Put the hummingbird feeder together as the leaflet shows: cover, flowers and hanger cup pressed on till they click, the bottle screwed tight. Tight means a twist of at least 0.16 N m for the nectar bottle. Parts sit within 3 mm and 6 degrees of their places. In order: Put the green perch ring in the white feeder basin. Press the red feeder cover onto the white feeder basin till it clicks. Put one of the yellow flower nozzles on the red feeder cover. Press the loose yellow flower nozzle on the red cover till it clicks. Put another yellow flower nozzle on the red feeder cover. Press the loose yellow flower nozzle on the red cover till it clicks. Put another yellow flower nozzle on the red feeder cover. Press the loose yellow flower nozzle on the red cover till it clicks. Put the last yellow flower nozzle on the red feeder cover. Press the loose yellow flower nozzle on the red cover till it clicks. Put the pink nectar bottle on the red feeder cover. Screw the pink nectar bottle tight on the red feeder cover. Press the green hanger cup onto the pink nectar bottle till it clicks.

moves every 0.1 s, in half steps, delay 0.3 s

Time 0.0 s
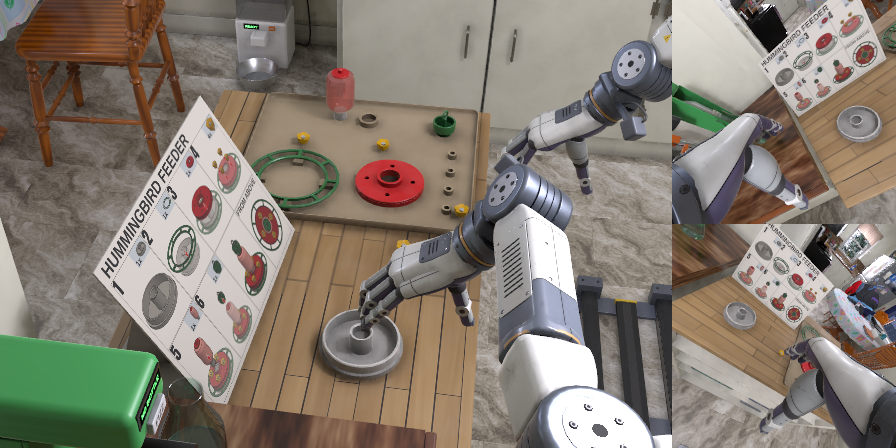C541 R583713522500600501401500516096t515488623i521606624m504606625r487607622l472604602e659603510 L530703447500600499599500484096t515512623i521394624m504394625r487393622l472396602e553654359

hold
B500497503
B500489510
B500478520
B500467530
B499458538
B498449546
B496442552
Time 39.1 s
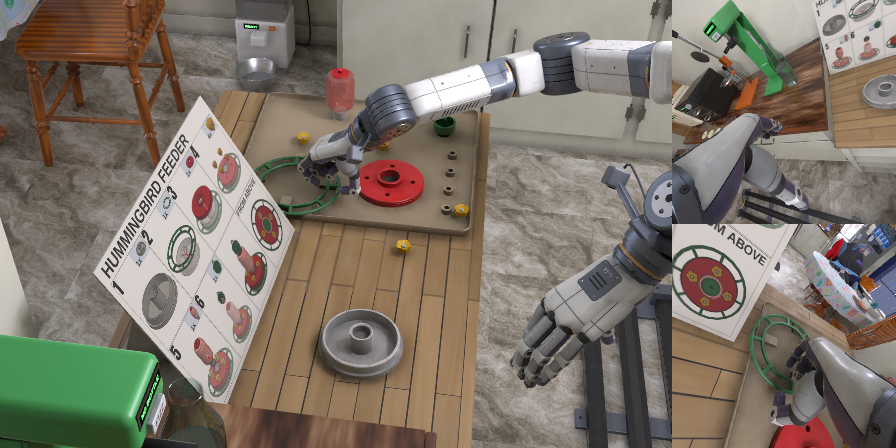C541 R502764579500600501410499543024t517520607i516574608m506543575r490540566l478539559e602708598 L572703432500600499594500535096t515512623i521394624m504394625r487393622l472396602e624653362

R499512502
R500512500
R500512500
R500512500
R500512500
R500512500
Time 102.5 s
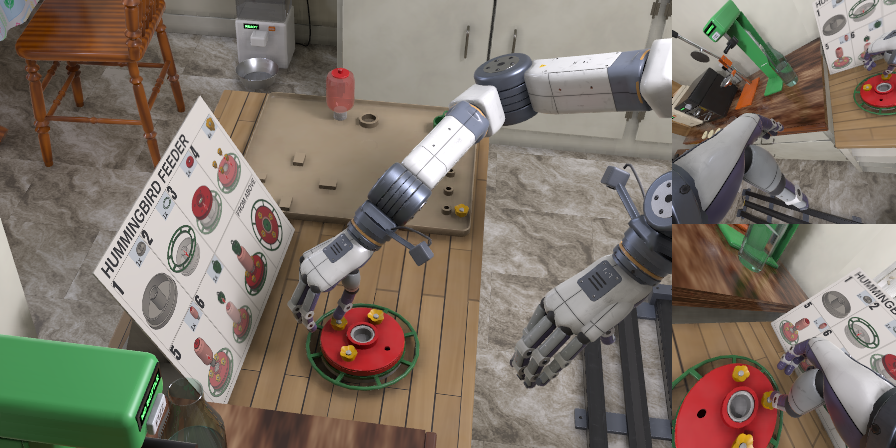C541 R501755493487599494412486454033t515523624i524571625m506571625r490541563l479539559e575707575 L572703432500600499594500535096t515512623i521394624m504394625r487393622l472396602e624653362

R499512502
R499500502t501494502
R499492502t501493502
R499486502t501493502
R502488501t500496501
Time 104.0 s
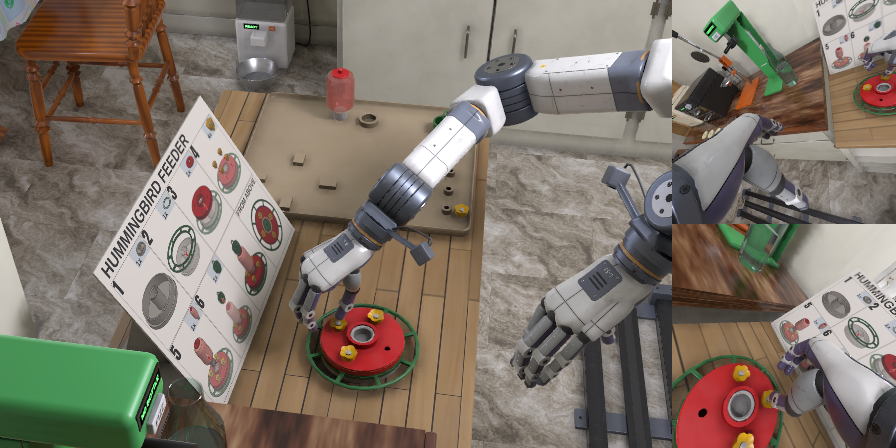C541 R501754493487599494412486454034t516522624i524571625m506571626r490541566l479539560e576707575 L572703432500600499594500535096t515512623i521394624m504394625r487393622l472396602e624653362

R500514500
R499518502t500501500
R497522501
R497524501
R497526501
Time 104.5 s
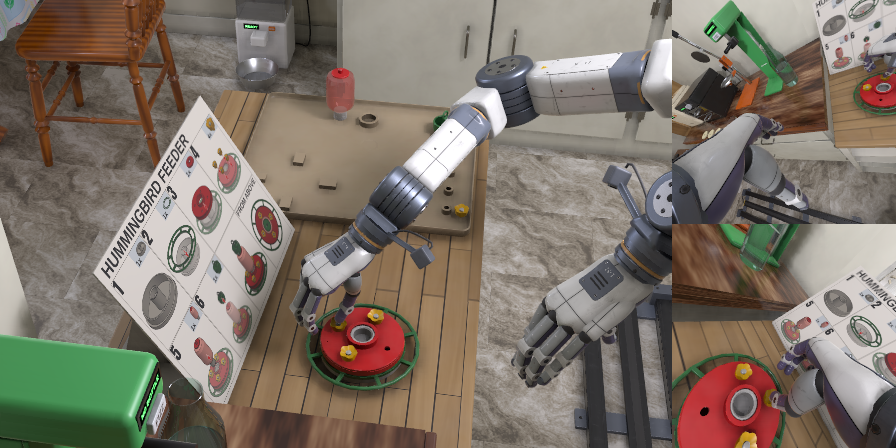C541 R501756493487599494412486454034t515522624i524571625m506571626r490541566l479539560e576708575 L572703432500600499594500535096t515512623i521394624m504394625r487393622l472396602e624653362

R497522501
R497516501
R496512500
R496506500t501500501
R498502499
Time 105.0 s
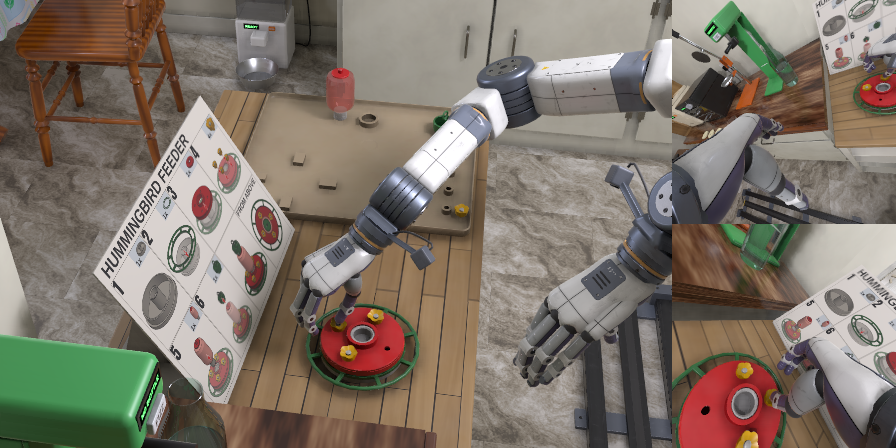C541 R501756493487599494412486454033t514523624i524571625m506571626r490541566l479539560e576708575 L573703433500600499594501535096t515512623i521394624m504394625r487393622l472396602e624653362

R498498499
R498494499
R500490500t502501500
R500486500t501500500
R500486500t500500499
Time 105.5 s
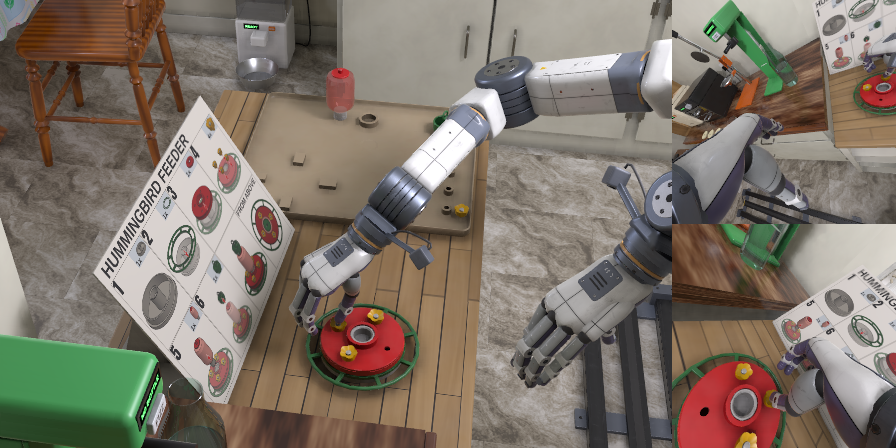C541 R501756493488599495412486454034t514522625i524571625m506571626r490541566l479539560e576708575 L572703432500600499594500535096t515512623i521394624m504394625r487393622l472396602e624653362

R500488500
R500490500t499500500
R500488500
R500488500e496488503
hold
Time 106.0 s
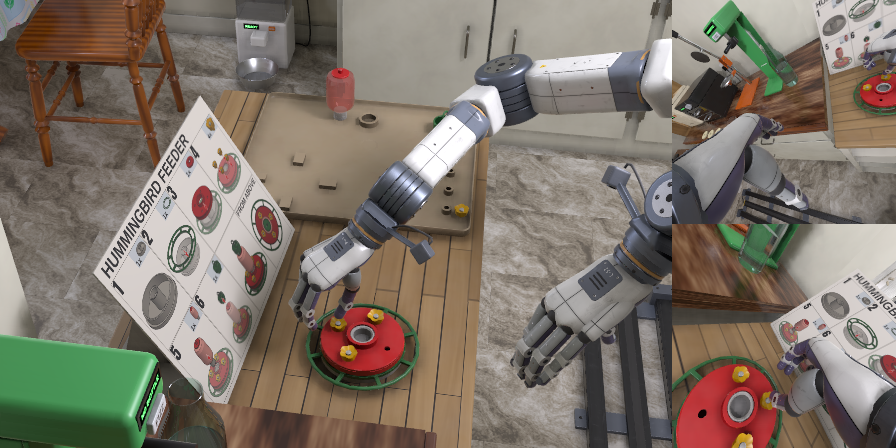C541 R501753493487599495412486454033t516523624i524571625m506571626r490541566l479539560e575707575 L572703432500600499594500535096t515512623i521394624m504394625r487393622l472396602e624653362

hold
hold
hold
R502486505500498500500t500496500i500503501m500504500
R507472512500494500500
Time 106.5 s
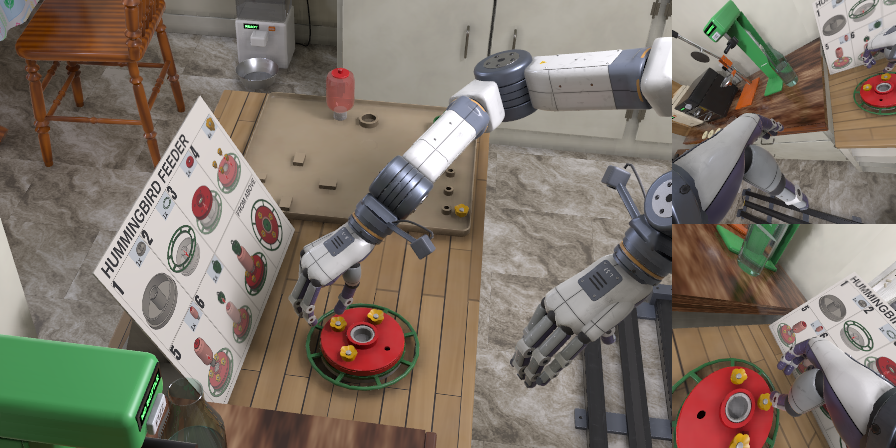C541 R501751493487599494412486454033t515523625i524571625m506571626r490541566l479539560e575705576 L572703432500600499594500535096t515512623i521394624m504394625r487393622l472396602e624653362

R525468532501488498500i500503500
R542476551502484496500
R555484571502482496500
R561492581502478496500
R564498584502476496500
R565500587502476496500
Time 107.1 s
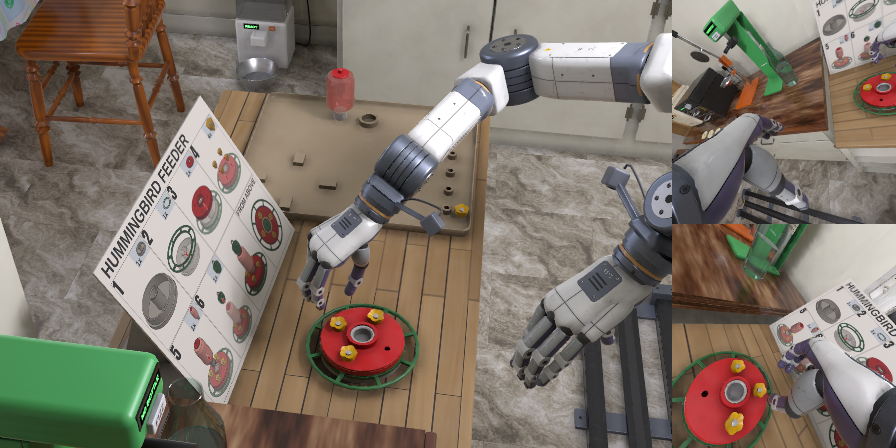C541 R506746499488599494416487447040t515519625i524575625m506575626r490541566l479539560e578700583 L572703432500600499594500535096t515512623i521394624m504394625r487393622l472396602e624653362

R563504586503478495500
R563506586503478495500
R566506585502476496500
R567506583502476496500
R566508585504478495500
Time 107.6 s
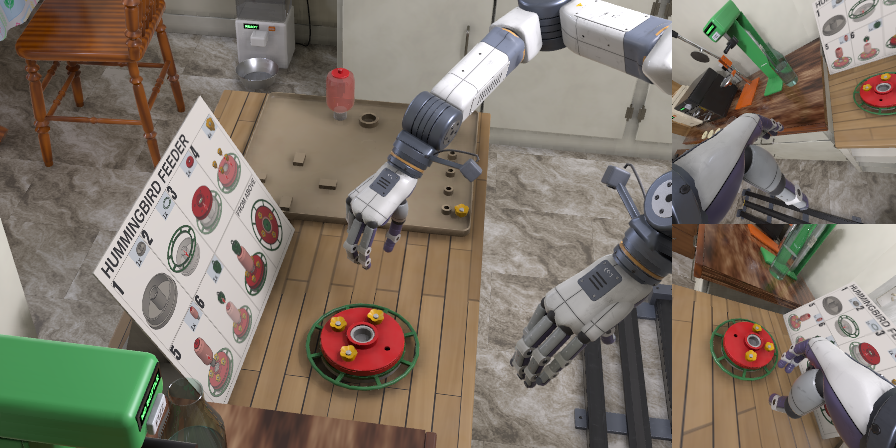C541 R521745518491599494427490433041t515519625i524575625m506575626r490541566l479539560e595685602 L572703432500600499594500535096t515512623i521394624m504394625r487393622l472396602e624653362

R567508583504478495500
R565510582502478496500e557446514
R563512581502476496500
R563514581504476497500
R565516578504478497500
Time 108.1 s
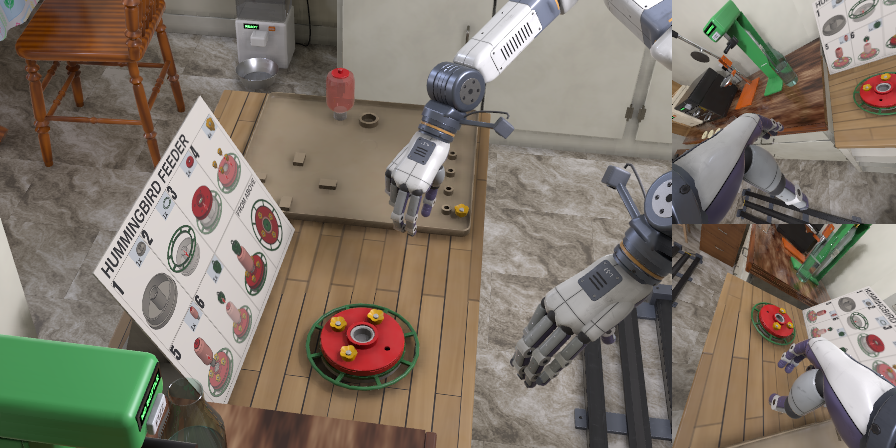C541 R540746543496600496443495418041t515519625i524575625m506575626r490541566l479539560e611664610 L572703432500600499594500535096t515512623i521394624m504394625r487393622l472396602e624653362

R556518567504480497500
R545522555504482497500
R530530539503486499500
R517538524503490499500
R506534510
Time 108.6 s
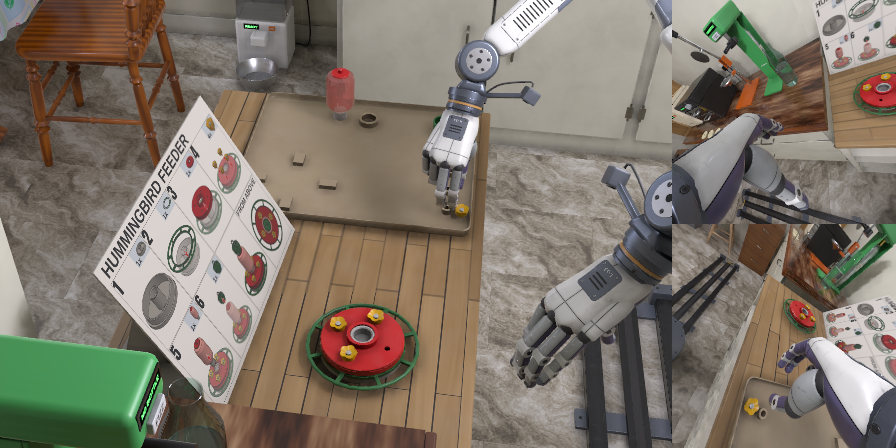C541 R556750563498600498460498408041t515519625i524575625m506575626r490541566l479539560e625656613 L572703432500600499594500535096t515512623i521394624m504394625r487393622l472396602e624653362

R501524503
R498512499
R500506500
hold
hold
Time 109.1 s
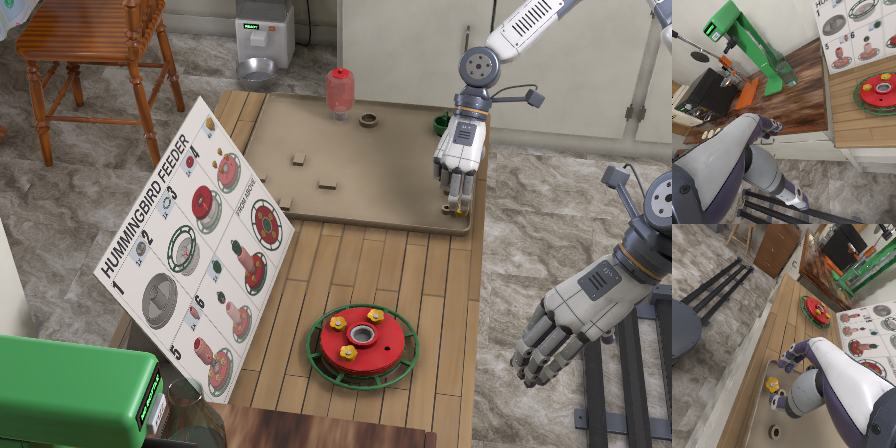C541 R561758569499600500467499406041t515519625i524575625m506575626r490541566l479539560e625658613 L572703432500600499594500535096t515512623i521394624m504394625r487393622l472396602e624653362

hold
R500506500500504500500
R502514501500506500500
R502520501500508500500
R501522503500506500500
R501520503
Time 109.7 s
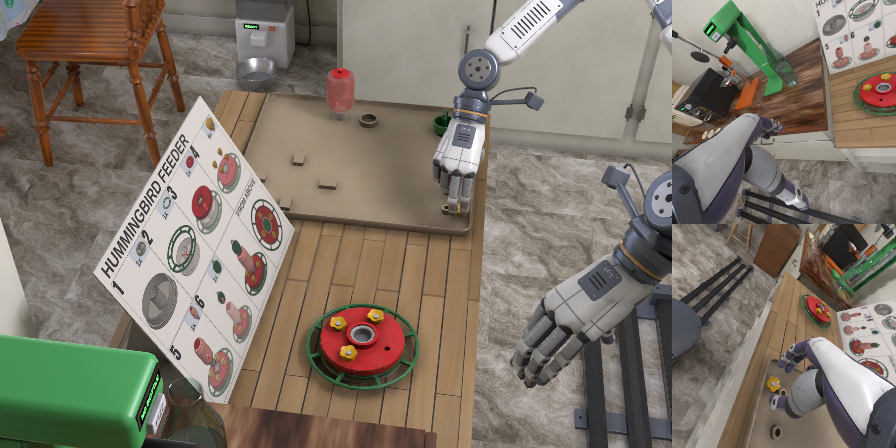C541 R561759569499600500466500406041t515519625i524575625m506575626r490541566l479539560e625659613 L572703432500600499594500535096t515512623i521394624m504394625r487393622l472396602e624653362

R500514500
R498508499
hold
hold
hold
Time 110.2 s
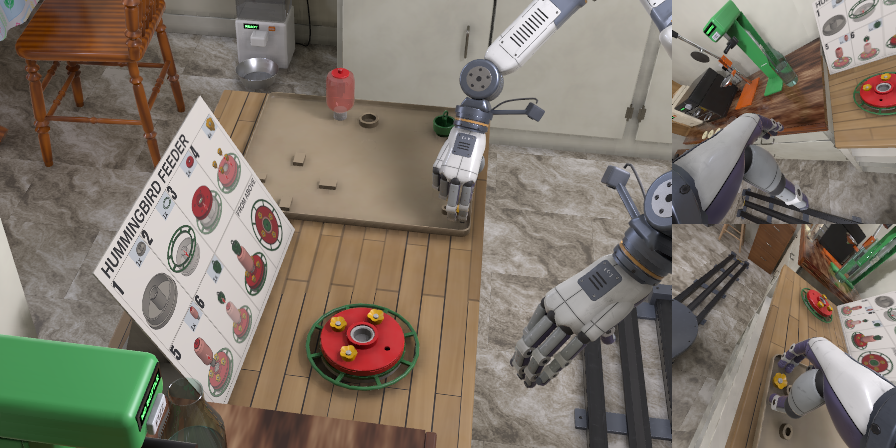C541 R561764569499600500463500407041t515519625i524575625m506575626r490541566l479539560e623661613 L572703432500600499594500535096t515512623i521394624m504394625r487393622l472396602e624653362

Rt500507500i500495500m500494500
hold
Rt500506500i500495500m500494500
Rt500505500i500495500m500494500
Rt500505500i500495500m500494500
Rt500505500i500495500m500494500
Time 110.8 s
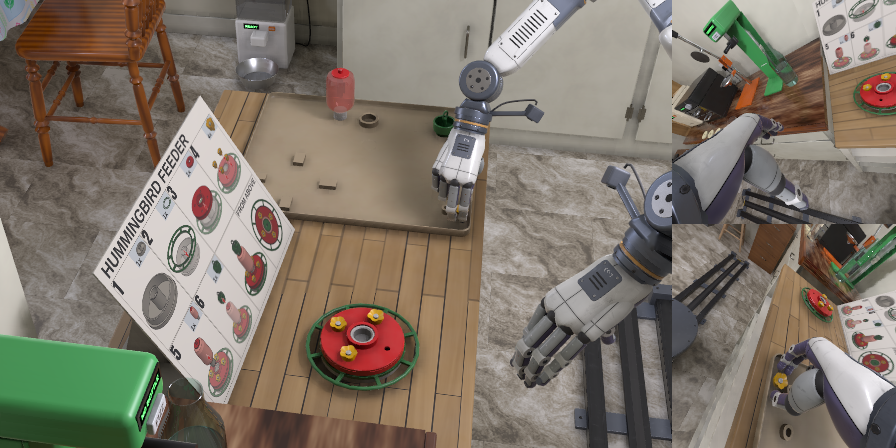C541 R561764569499600500463500407032t515524625i524571625m506570626r490541566l479539560e623661613 L572703432500600499594500535096t515512623i521394624m504394625r487393622l472396602e624653362

Rt500505500i500495500m500494500
Rt500500499i500495500m500499499
Ri500495500
Rt500510498i500498499m500495498
Rt502521494i499494497m499489496r500500497l500500498
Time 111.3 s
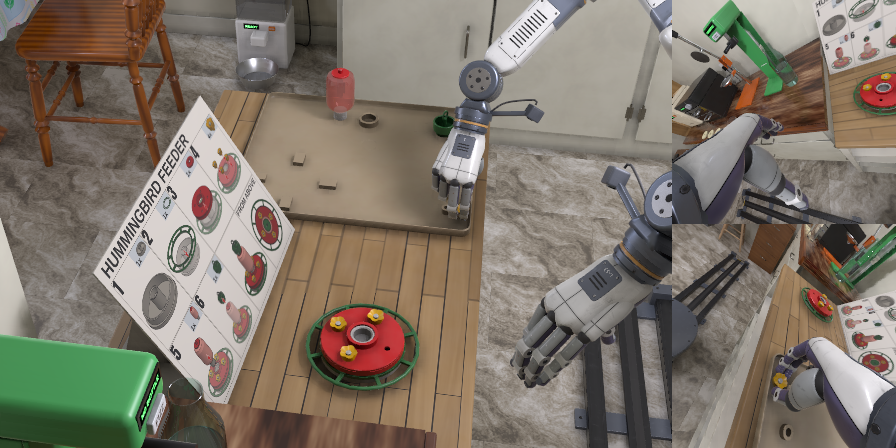C541 R561764569499600500463500407019t515529625i524564626m506563627r490541566l479539560e623661613 L572703432500600499594500535096t515512623i521394624m504394625r487393622l472396602e624653362

Rt503525492i498492497m499488496l501500497
Rt502523492i498490497m499488495r500500497
R501492498m500488495r500500497l501501497
R499474497t501521493
R493462483500502500500r500500497l500500498
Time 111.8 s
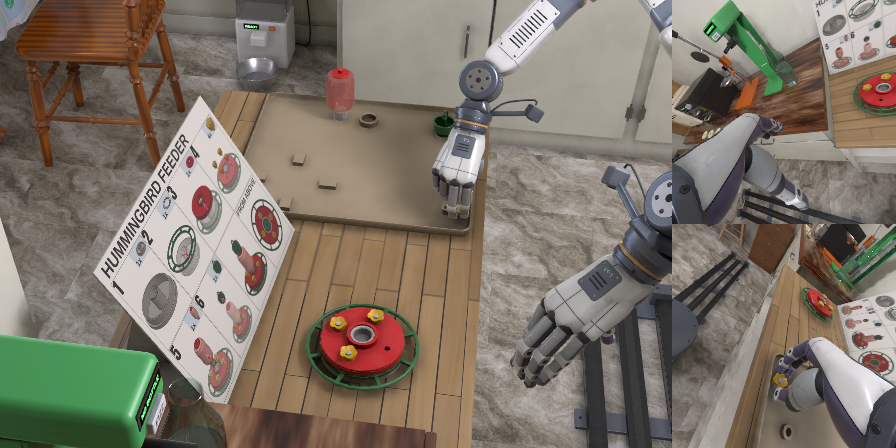C541 R561764569499600500463500407016t516532624i524563625m506562626r490541563l479539557e623661613 L572703432500600499594500535096t515512623i521394624m504394625r487393622l472396602e624653362

R482460458498502499500r500501497l500500498
R470464432498502499500
R460470412r500501497l500501498
R457474400498502499500
R456476397498504499500
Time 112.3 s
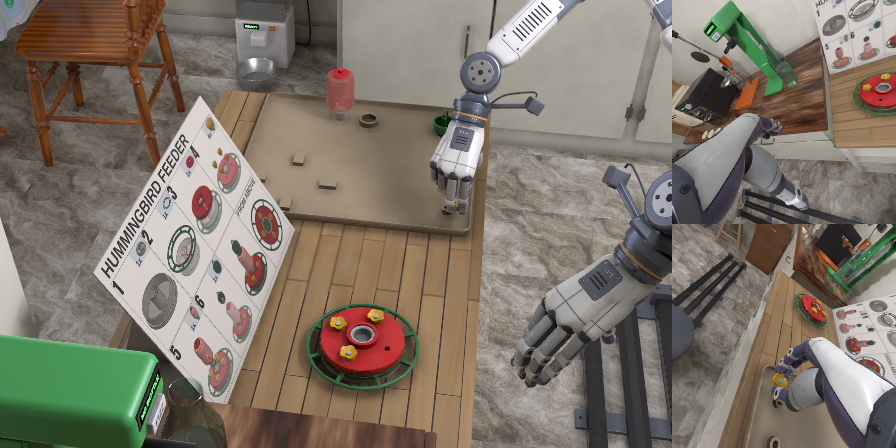C541 R558757563499600499462499408016t516531624i524562625m506562626r490541559l479540554e624659613 L572703432500600499594500535096t515512623i521394624m504394625r487393622l472396602e624653362

R457478395t500522493r500501499l500501499
R456480392500504500500
R456484394
R455486396498504499500
R453486395498504499500
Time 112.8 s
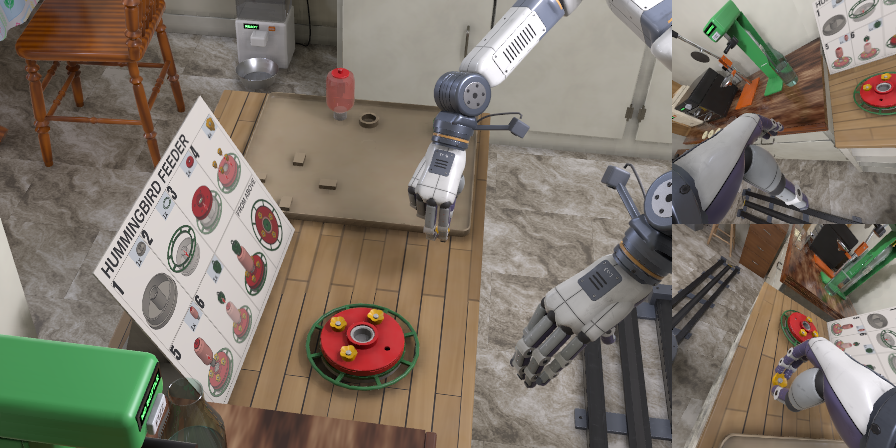C541 R547750537500600499460499408016t516531625i524562625m506562626r490542557l478541552e611667610 L572703432500600499594500535096t515512623i521394624m504394625r487393622l472396602e624653362

R454488393
R453490395500504500500
R453492395t501523492m499486494r500501499
R457498401497502501500t501524491i498489496
R463506411497502501500t501527489i498487495m499484492
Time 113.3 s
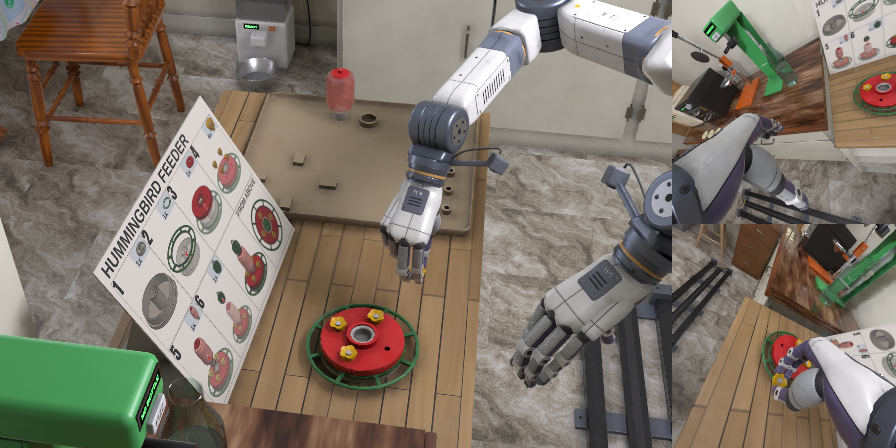C541 R536747512501600498458499409016t516531625i524562625m506562626r490542556l478541552e592686600 L572703433500600499594500535096t515512623i521394624m504394625r487393622l472396602e624653362

R472518433500502500500t502529488i498486495m499483492
R483528456500502500500
R491534478
R497530492t501529488e497508492
R501522498e500502500
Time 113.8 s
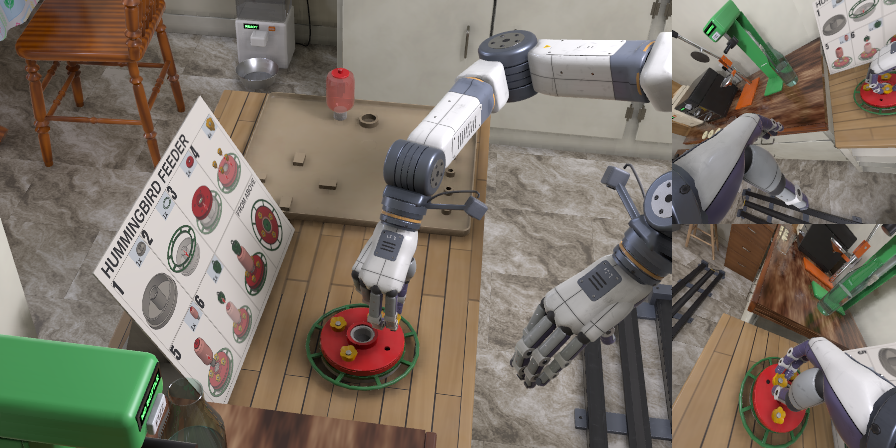C541 R525749487502600498455499411015t516532625i524562625m505561625r490543556l478541551e576699581 L572703432500600499594500535096t515512623i521394624m504394625r487393622l472396602e624653362

R499510502
hold
R500500500
hold
hold
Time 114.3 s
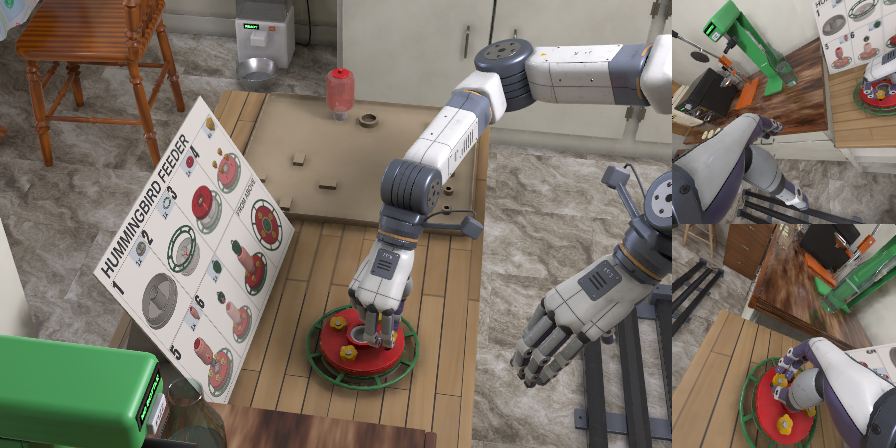C541 R524754485502600497455498411015t515532625i524562625m505561625r490543556l478541551e575702578 L572703432500600499594500535096t515512623i521394624m504394625r487393622l472396602e624653362

R500504500
R500508500501500503500
R502510501503500504500
R502512501502500505500
R502512501
R501512503
R499510502
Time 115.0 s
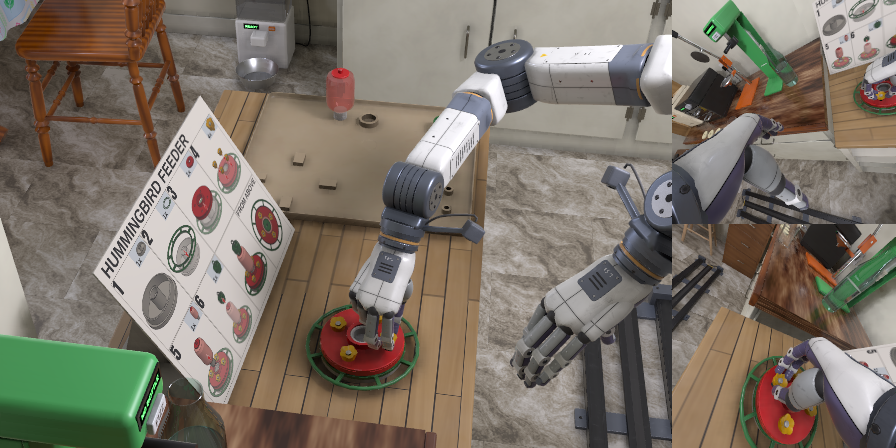C541 R524756485500600498455498411015t515532625i524562625m505561625r490543556l478541551e575702578 L572703432500600499594500535096t515512623i521394624m504394625r487393622l472396602e624653362

R498512499
R500514500
R500514500
R500514500
hold
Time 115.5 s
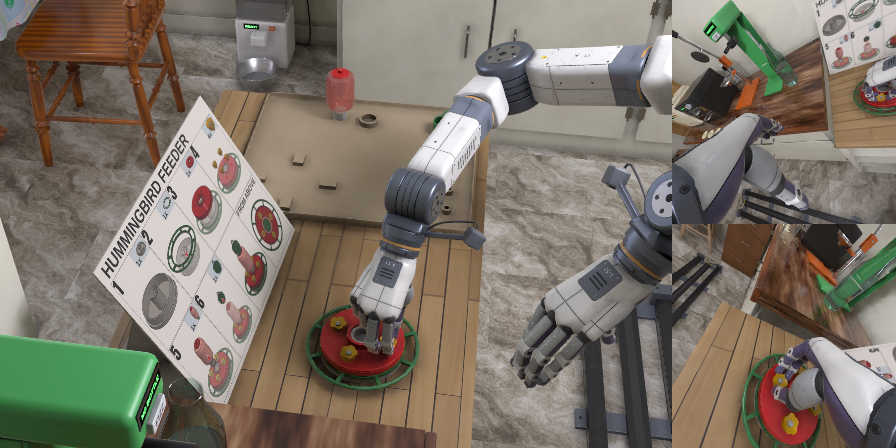C541 R524759485498600498455498411015t515532625i524562625m505561625r490543556l478541551e576703578 L572703432500600499594500535096t515512623i521394624m504394625r487393622l472396602e624653362

R498500499
hold
hold
hold
Rt500529488m500484492
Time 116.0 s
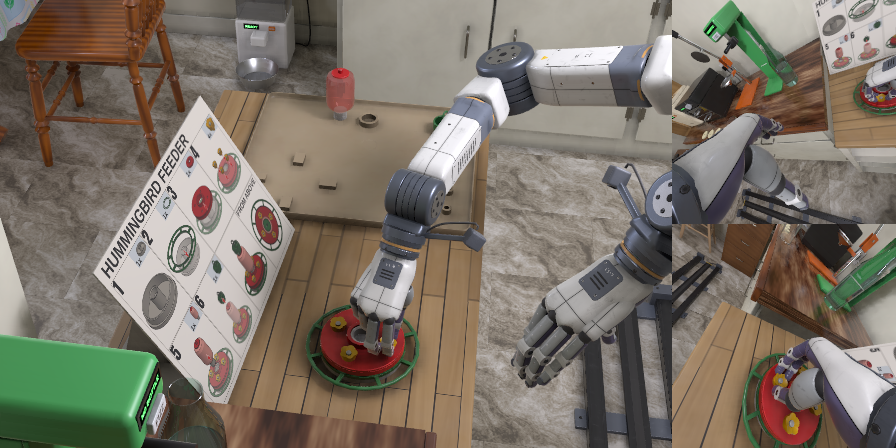C541 R524759485499600498455498411015t515532625i524562625m505561625r490543556l478541551e576704578 L572703432500600499594500535096t515512623i521394624m504394625r487393622l472396602e624653362

hold
R500502500t500518494i498492497m500490495
Rt500503499i500499499m501498499
Rt500498500i500502500m500502500
Rt500497500i500504500m500504500
R500496500t500493500i500508500m500508500r500499501l500499501
R500484500t500491500i500509501m501509500r500499502l500499504
